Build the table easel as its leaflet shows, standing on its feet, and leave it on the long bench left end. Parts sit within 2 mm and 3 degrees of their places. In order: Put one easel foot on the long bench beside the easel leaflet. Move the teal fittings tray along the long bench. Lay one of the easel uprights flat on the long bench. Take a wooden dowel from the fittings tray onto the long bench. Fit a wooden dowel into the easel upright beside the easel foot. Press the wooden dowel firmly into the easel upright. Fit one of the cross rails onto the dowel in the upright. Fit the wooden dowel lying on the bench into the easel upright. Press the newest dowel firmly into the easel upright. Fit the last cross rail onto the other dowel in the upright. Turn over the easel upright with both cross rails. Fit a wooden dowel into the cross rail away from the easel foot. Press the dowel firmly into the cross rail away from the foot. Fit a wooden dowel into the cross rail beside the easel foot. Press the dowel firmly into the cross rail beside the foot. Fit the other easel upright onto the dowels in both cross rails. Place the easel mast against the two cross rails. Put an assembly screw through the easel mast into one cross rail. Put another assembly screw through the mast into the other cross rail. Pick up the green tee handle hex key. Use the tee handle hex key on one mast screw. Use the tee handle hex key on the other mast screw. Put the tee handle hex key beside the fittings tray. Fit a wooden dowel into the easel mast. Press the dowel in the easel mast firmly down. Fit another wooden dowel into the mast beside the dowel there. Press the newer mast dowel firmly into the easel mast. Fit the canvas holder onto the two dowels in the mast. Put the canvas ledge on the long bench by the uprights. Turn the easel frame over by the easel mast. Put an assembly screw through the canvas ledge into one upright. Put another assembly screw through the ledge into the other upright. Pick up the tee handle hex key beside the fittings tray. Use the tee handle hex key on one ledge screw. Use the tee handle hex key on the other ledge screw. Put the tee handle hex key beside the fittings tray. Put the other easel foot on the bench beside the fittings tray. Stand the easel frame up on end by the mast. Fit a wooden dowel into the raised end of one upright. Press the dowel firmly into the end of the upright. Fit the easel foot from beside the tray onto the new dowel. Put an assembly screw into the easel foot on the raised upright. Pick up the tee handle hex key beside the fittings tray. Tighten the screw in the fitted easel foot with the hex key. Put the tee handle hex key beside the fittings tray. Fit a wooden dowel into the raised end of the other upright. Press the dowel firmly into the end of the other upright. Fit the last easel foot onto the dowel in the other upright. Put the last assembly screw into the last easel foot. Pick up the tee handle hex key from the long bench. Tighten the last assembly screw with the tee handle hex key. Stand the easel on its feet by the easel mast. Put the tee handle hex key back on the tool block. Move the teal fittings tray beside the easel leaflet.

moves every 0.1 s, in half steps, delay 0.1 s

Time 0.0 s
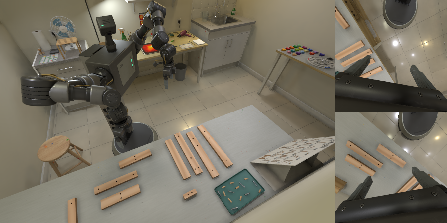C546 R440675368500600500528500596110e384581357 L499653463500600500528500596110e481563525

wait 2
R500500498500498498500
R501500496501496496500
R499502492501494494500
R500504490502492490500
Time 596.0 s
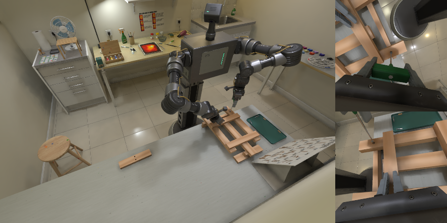C546 R596717432558576531547500412012e504633393 L622700460503600501505499600075e674603456

L503502494500382500500e504498503
L505502497500382500500
L505500497500382500500
L502500498500382500500
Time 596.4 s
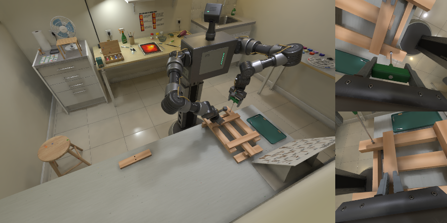C546 R596717432558576531547500412012e504633393 L623700460501600503431499572075e676603457

L505500497500382498500e509498504
L504500499500382498500
L504500499500382500500
L502500498500384500500e509500506
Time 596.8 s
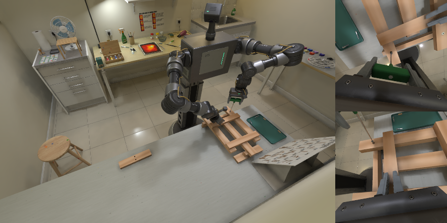C546 R596717432557576531547500412012e504633393 L623700460500600503400500509075e677603458

L504500499500382500500
L504500501500382498500
L504500501500382500500e503496505
L502500502500382500500
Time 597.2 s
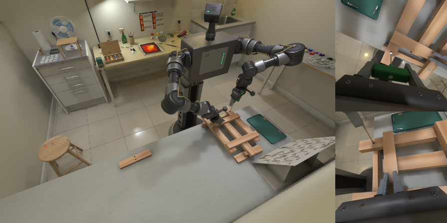C546 R596717432557576531547500412012e504633393 L624700460498600502425500434075e679604459

L502500502500382500500
L502500502500382500500
L502502500500382500500e496494499
L500500500500382500500
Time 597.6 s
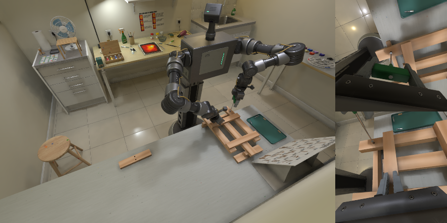C546 R596717432557576531547500412012e504633393 L624700461498600499506499400075e679603459

L498500500500390500500
L500500500500426500500
hold
hold
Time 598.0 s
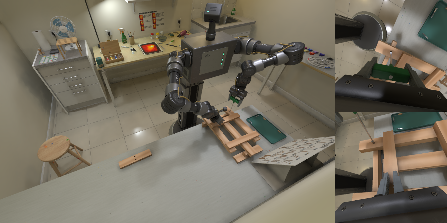C546 R596717432558576531547500412012e504633393 L623700461499600498561499421075e678602458

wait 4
L502500498
L502500498500498500500
hold
hold
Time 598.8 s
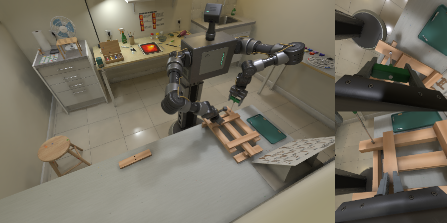C546 R596717432557576531547500412012e504633393 L624700461499600498564499423075e678602458

L500504498502500500500
L500508498
L500510500502500500500
L500508500
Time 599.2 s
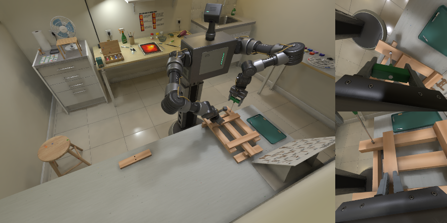C546 R596717432557576531547500412012e504633393 L624701461499600499564500423075e678603458

L500508498
L502510498502508500500
L503510496500546500500
L503506494500586500500e502502500
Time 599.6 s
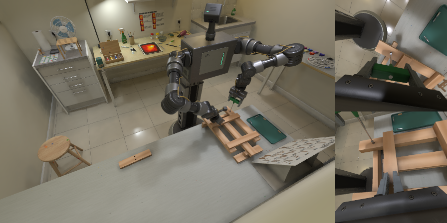C546 R596717432558576531547499412012e504633393 L624702461499600499560500420075e679605458

L503506494500612500500
L503506494500620500500
L503506494498622502500
L501508494498620502500e500506498
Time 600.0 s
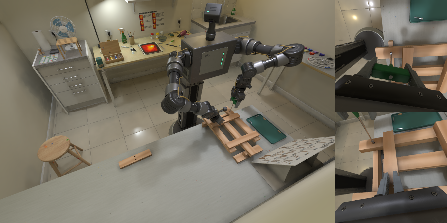C546 R596717432558576531547499412012e504633393 L624702461498600501491501400075e680605458

L501508494498620500500e493504495
L499510494498620500500e487504494
L499510494498620500500
L499510494500622502500
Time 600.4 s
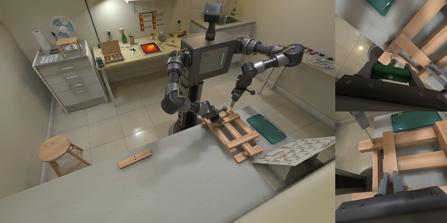C546 R596717432558576530547499412012e504633393 L624702460498600502429500430075e679605458

L499510496500622502500
L498510498498620502500e487504494
L498510498498622502500
L498508498498620502500
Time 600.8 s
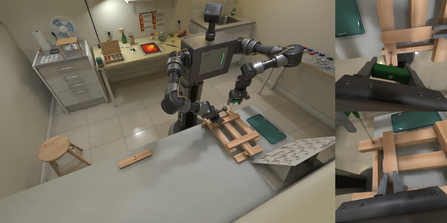C546 R596717432558576530547499412012e504633393 L623702460500600503400499504075e677605457

L498508498500622502500
L498508500498620502500
L500508500498620502500e495506495
L500510500500620502500e495502495
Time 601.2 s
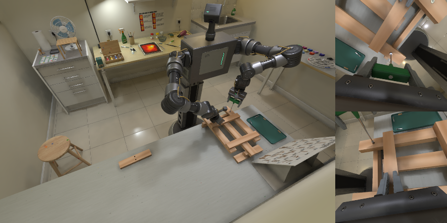C546 R596717432558576530547499412012e504633393 L622702460501600502442499581075e675605456

L500510500500622502500e494502497
L500510500500622502500
L502510500500622502500
L502510500500620502500
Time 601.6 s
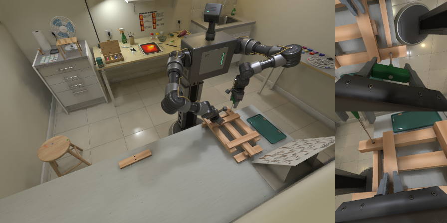C546 R596717432558576530547499412012e504633393 L622702461502600501519499598075e675605456

L502508500500622502500
L502508500500622502500e502508500
L502508500500620502500e504506501
L502508498500614502500e508508501
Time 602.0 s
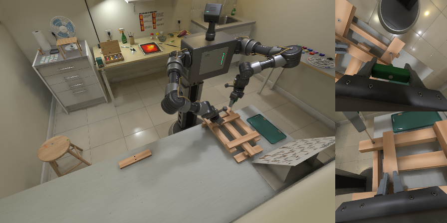C546 R596717432558576530547499412012e504633393 L622702461502600500578499562075e675606456

L502508498500576502500e508510501
L502508498500534502500
L500508498
hold
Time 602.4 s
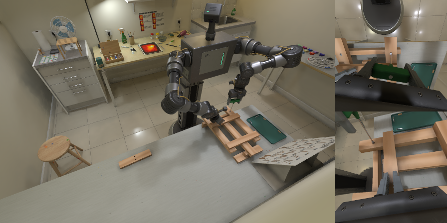C546 R596717432558576530547499412012e504633393 L623702461501600499599500514075e676606457

hold
L500504498500500500500
L500498498500498500500
L501494496
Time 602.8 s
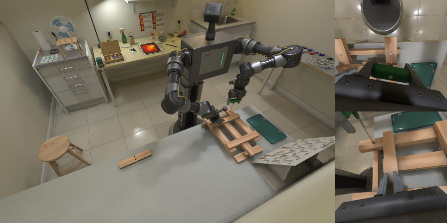C546 R596717432558576530547499412012e504633393 L623702461501600499599499514075e676606456

L501490496500492502500
L501492496500454502500
L499496496498412500500
L498500498500390498500e489492496
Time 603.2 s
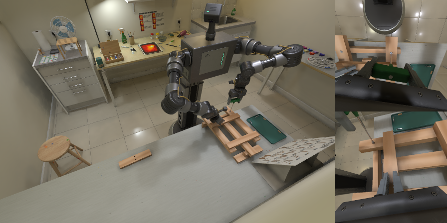C546 R596717432558576531547500412012e504633393 L623701461500600499596500526075e677605457

L496502497500384498500
L499502496500384500500
L501500494500382500500e500496500
L503500494500382500500
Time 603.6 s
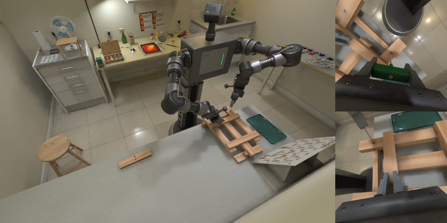C546 R596717432558576531547500412012e504633393 L622701460502600500542499591075e675604456

L503500494500382500500
L503500496500382500500e504498503
L503500496500382500500
L503500496500382500500
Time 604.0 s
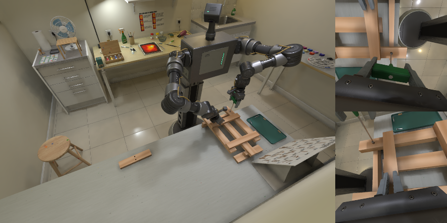C546 R596717432558576531547500412012e504633393 L622701460501600501472499596075e675604457

L503500496500382500500
L504500499500384498500e502496502
L504500499502384498500
L504500499500382500500
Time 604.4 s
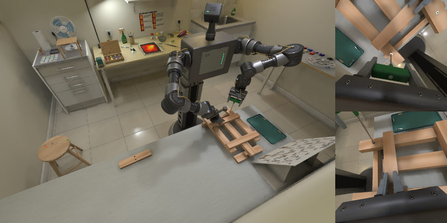C546 R596717432557576531547500412012e504633393 L623701460500600502411499546075e677604457

L505500497500382500500e507500505
L504502499500382500500
L504502501500382500500
L504502501500382500500e506498503
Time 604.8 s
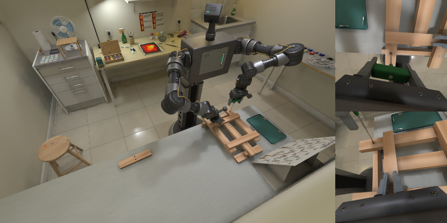C546 R596717432557576531547500412012e504633393 L624701460499600502406500467075e678604458

L504500501502382500500
L502500502502382500500
L501500504502382498500
L500500502500382498500e492494497
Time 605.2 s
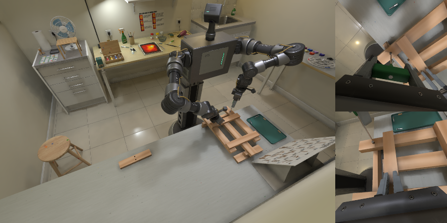C546 R596717432558576531547500412012e504633393 L624701460498600501459500409075e679604459

L498500502500382500500
L500500502500382500500
L500500502502390500500e494494499
L500500500502426500500
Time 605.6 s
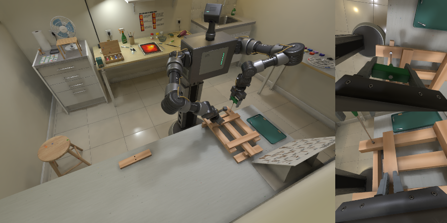C546 R596717432558576531547500412012e504633393 L623701461499600499547500412075e678603458

hold
L502502498500494500500
hold
L502500498500500500500
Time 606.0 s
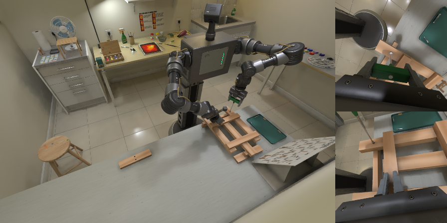C546 R596717432558576531547500412012e504633393 L623701461499600499566500425075e678602458

L500502500
L502508500
L502512500
L502510498
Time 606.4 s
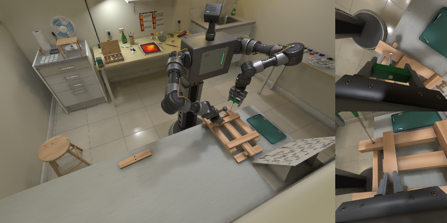C546 R596717432558576531547500412012e504633393 L623702461499600499566500425075e678603458

L502508498500524500500
L503506496500566500500
L503506496500602500500e502504500
L503506494500618500500
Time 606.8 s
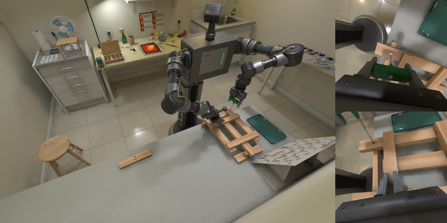C546 R596717432558576531547499412012e504633393 L624702461498600499543500410075e678604458

L503506494500620500500
L503506494500620500500
L503508496500622500500
L501508496498622500500e493504495
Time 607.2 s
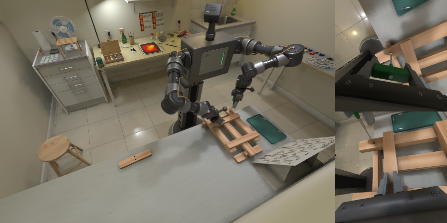C546 R596717432558576531547499412012e504633393 L624703460498600501455500411075e679606458

L501508496498622500500e489500494
L501508496500622500500e489502494
L501510496500620500500e491506494
L499510496500622500500e491506492
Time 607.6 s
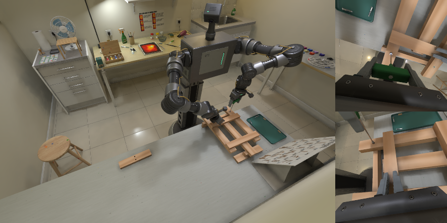C546 R596717432558576531547499412012e504633393 L623703460499600502404499471075e678605458

L499510496498622500500e489506492
L498510498498622500500e489506492
L498510498498622500500e491506492
L498510500500622500500e491506492
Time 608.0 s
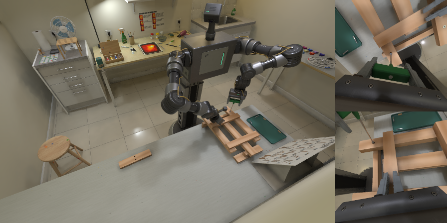C546 R596717432558576530547499412012e504633393 L623703460501600502413500550075e676605456

L500510500500622502500e491506496
L500510500500622502500
L500510502500622502500
L500510502500622500500
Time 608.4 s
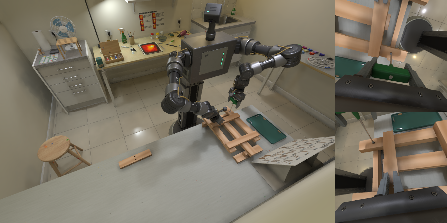C546 R596717432558576530547499412012e504633393 L622703460501600501467499594075e675605456

L502510502500624500500
L502510500502622502500e498508500
L504510501502622502500
L504510501500622502500
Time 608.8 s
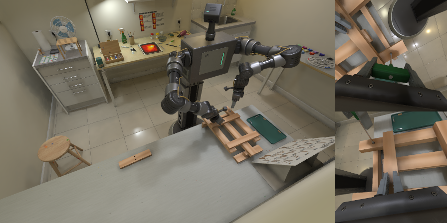C546 R596717432558576530547499412012e504633393 L622703461502600500546499589075e674605456

L504510501500622502500
L504510499500620500500e504510501
L504510499500596500500
L502510498500554500500
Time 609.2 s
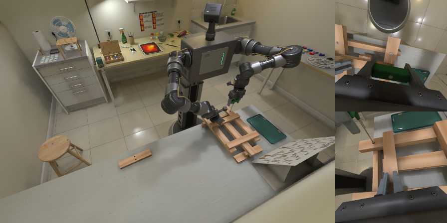C546 R596717432558576530547499412012e504633393 L623703461501600499597500524075e676606456

L502510498500522500500
hold
hold
L502504498500500500500
L500498498500496500500
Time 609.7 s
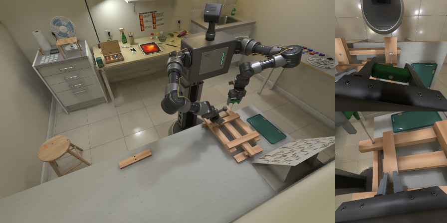C546 R596717432558576530547499412012e504633393 L623703461501600499599500515075e676606456

L500494498
L500490498500492500500
L500492498500456500500
L498496498500412500500
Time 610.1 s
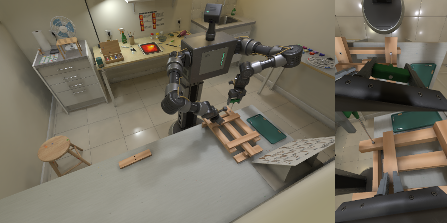C546 R596717432558576531547500412012e504633393 L623702461501600499598499521075e676605457

L499498496500388500500e494492497
L499500496500384500500
L499500496500384500500
L501502496500384500500e498496500
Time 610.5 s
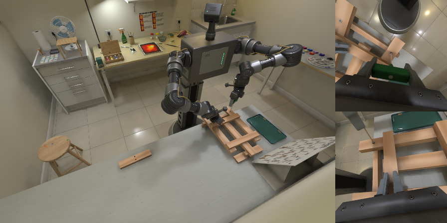C546 R596717432558576531547500412012e504633393 L622701461502600499565499576075e675604456

L501500496500382500500
L501500496500382500500
L501500494500382500500e504498503
L503500494500382500500
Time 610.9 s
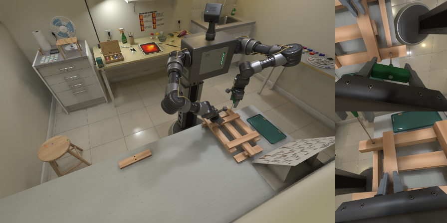C546 R596717432558576531547500412012e504633393 L622701461501600501490499599075e675603456

L505500497500382500500
L505500497500384500500e508498503
L505502497500382500500
L505500497500382500500
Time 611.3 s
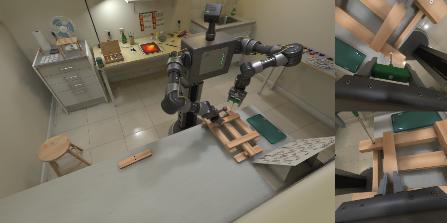C546 R596717432557576531547500412012e504633393 L623701460500600502421499561075e676603457

L504502499500382500500e509498504
L504500499500384500500
L504500501502382500500
L504500501502382500500
